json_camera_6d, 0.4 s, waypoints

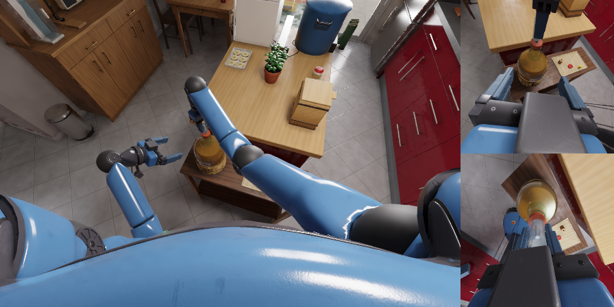R -119 -123 807, 0 48 88, 69 -64 34, 33. L -242 -23 726, 60 -22 77, 68 65 -35, 94. Camera 1752, 0 -47 -88
{"right": {"position": [-0.119, -0.123, 0.807], "rotation": [-0.724, -0.605, 0.331, 0.690, -0.637, 0.344], "gripper": 0.033}, "left": {"position": [-0.242, -0.023, 0.726], "rotation": [0.423, -0.729, -0.538, 0.676, 0.649, -0.348], "gripper": 0.094}}

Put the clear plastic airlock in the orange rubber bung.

{"right": {"position": [-0.120, -0.118, 0.816], "rotation": [-0.724, -0.606, 0.330, 0.690, -0.637, 0.344], "gripper": 0.000}, "left": {"position": [-0.242, -0.023, 0.726], "rotation": [0.423, -0.729, -0.538, 0.676, 0.649, -0.348], "gripper": 0.094}}
